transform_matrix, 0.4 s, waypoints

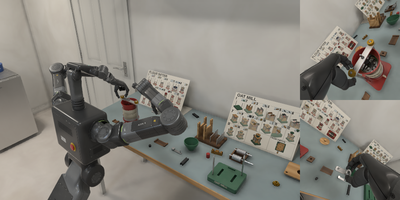R 395 -198 282, 0 -1 -100, 100 -4 0, 15, tips 14 32 124, 24 62 125, 5 61 125, -10 43 56, -22 42 51. L 447 197 242, 2 -2 -100, -90 44 -2, 33, tips 15 -23 124, 23 -71 125, 6 -71 125, -10 -40 66, -21 -39 59. Base. Camera -492 -1056 991, 62 64 -46, 70 -71 -6
right matrix: 0.041 0.999 0.001 0.395 0.999 -0.041 -0.005 -0.198 -0.005 0.001 -1.000 0.282; gripper: 0.015; thumb: 0.014 0.032 0.124; index: 0.024 0.062 0.125; middle: 0.005 0.061 0.125; ring: -0.010 0.043 0.056; little: -0.022 0.042 0.051
left matrix: -0.437 -0.899 0.017 0.447 -0.899 0.437 -0.020 0.197 0.011 -0.024 -1.000 0.242; gripper: 0.033; thumb: 0.015 -0.023 0.124; index: 0.023 -0.071 0.125; middle: 0.006 -0.071 0.125; ring: -0.010 -0.040 0.066; little: -0.021 -0.039 0.059
base: 0.000 0.000 0.000

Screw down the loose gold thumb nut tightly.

right matrix: 0.041 0.999 0.001 0.395 0.999 -0.041 -0.004 -0.199 -0.004 0.001 -1.000 0.282; gripper: 0.000; thumb: 0.016 0.043 0.121; index: 0.023 0.055 0.122; middle: 0.006 0.057 0.123; ring: -0.010 0.043 0.055
left matrix: -0.437 -0.899 0.017 0.447 -0.899 0.436 -0.020 0.197 0.011 -0.024 -1.000 0.242; gripper: 0.024; thumb: 0.015 -0.027 0.124; index: 0.023 -0.065 0.125; middle: 0.006 -0.065 0.125; ring: -0.010 -0.041 0.065
